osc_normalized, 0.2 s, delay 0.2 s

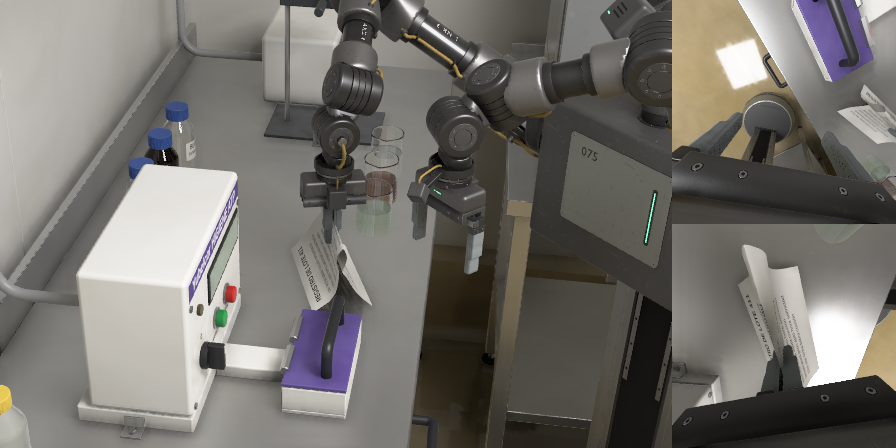R 447 -357 91, 1 0 -100, -89 45 -1, 2. L 453 -62 219, 0 0 -100, 0 -100 0, 110. Camera 1494 998 1135, -53 -68 -51, -80 60 3

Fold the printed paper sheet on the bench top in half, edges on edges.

[0.025, 0.021, 0.023, -0.020, -0.101, 0.190, 1.00, 0.000, 0.000, 0.000, 0.000, 0.000, 0.000, -1.00]
